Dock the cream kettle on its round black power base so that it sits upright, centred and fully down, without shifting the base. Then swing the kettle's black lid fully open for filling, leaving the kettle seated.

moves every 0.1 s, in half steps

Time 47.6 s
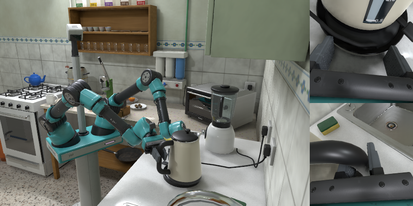C517 R509629463542534416411498455023 L532661504499557418400500501094

R504510509
R500504508504498495500 L498500501500498500500
R500504506 L497500503
R503502505505496495500 L497498503500496500500
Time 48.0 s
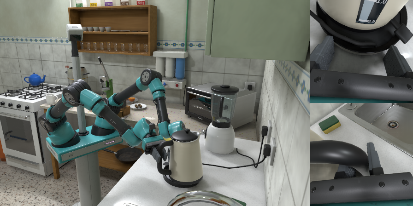C517 R509630464543533416411498454023 L532661505500557418400500500094

R505502505505496497500 L497500503
R503504503505496497500 L495500503500496500500
R503504503505494497500
R504506501 L498500501500498500500
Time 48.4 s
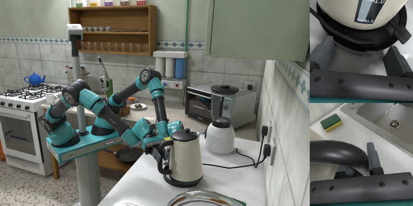C517 R509630464545534417413498452023 L531661505502557418400500498094

hold
hold
hold
R500500500504500495500 L507498498501506498500
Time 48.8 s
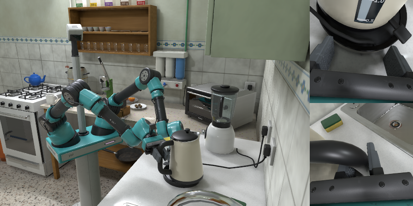C517 R509630464545534418413499451023 L531661505502557418400500498094

R499496498504500493500 L513498499501514498500
R499490496504498493500 L514500502500518500500
R500484492504496493500 L510502501499516502500
R500480485502488492500 L506502502499510502500
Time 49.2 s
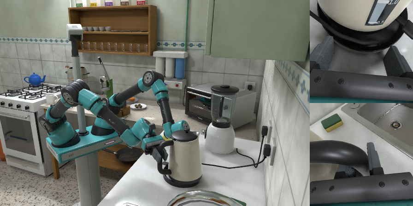C517 R509629463547534419414498449023 L533661505493557418400500509094

R503482482503480490500
R503486480505478489500
R505490483505478491500
R504490485505480491500
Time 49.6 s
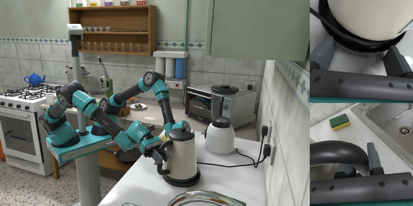C517 R510629459560533427424498436024 L534661505492557418400500510094

R501492488506486493500
R502492494506492493500
hold
R498492499
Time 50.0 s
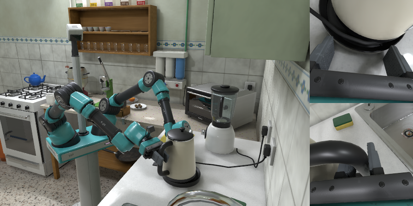C517 R511628458564533431427498432024 L534661505492557418400500510094

hold
hold
R499490502506502493500
R501488502506504493500 L498500499500498500500
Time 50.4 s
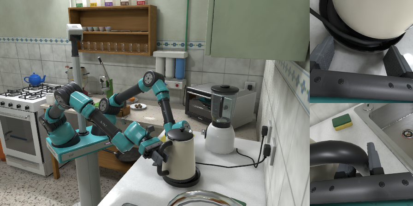C517 R510628457563532430426497432024 L534661505492557418400500510094

R503488505508506494500 L499500498500496500500
R500490506508510492500
R500490508507512491500 L498500499500498500500
R502492509506512493500 L498500499500496500500
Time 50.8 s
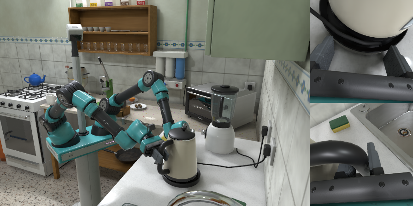C517 R510627458558533425422497438024 L533661505494557418400500507094

R502494507504510493500 L499498498
R502496507504508493500 L499498498501498498500
R502498507
R503498505 L498500499500498500500
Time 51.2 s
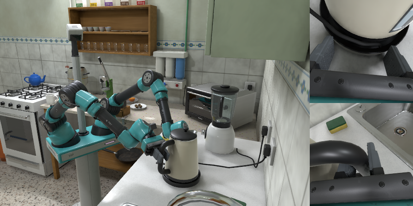C517 R511627460554532422419496442024 L533661505496557418400501506094

R501498502
R499498502 L500500500500498500500
L500500500
hold
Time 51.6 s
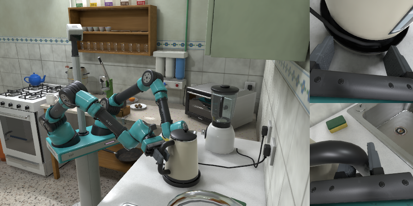C517 R511628460554532422419496442024 L533661505496557418400500505094

hold
hold
hold
hold
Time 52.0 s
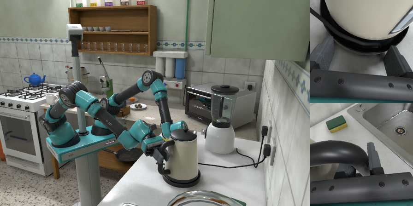C517 R511628460554532422419496442024 L533661505496557418400500505094

hold
R502496501
R502498501
R502500501
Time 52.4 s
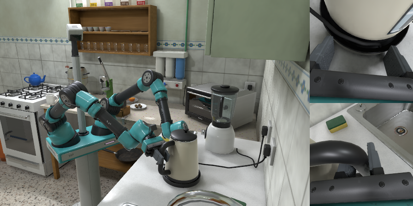C517 R511629459554532422419496442024 L533661505496557418400500505094

R500500500506498493500
R500500500
R500500500
R502502501
